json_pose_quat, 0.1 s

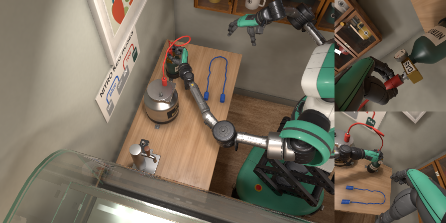R 479 -90 424, 0 0 -100, 100 0 0, 96, tips 15 -12 123, 21 106 124, 4 106 125, -13 107 122, -28 104 102. L 803 4 233, 100 -7 -6, 7 100 0, 18, tips 15 -30 124, 24 -62 125, 6 -62 125, -10 -43 56, -22 -42 51. Base. Camera 191 835 1441, 31 -38 -87, -83 -56 -5
{"right": {"position": [0.479, -0.090, 0.424], "rotation": [0.000, -0.707, -0.707, 0.000], "gripper": 0.096, "thumb": [0.015, -0.012, 0.123], "index": [0.021, 0.106, 0.124], "middle": [0.004, 0.106, 0.125], "ring": [-0.013, 0.107, 0.122], "little": [-0.028, 0.104, 0.102]}, "left": {"position": [0.803, 0.004, 0.233], "rotation": [0.684, 0.024, 0.729, -0.023], "gripper": 0.018, "thumb": [0.015, -0.030, 0.124], "index": [0.024, -0.062, 0.125], "middle": [0.006, -0.062, 0.125], "ring": [-0.010, -0.043, 0.056], "little": [-0.022, -0.042, 0.051]}, "base": [0.000, 0.000, 0.000]}

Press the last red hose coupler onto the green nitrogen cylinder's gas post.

{"left": {"rotation": [0.684, 0.025, 0.729, -0.022], "gripper": 0.003, "thumb": [0.018, -0.068, 0.106], "index": [0.021, -0.041, 0.117], "middle": [0.005, -0.043, 0.116], "ring": [-0.010, -0.044, 0.056]}}
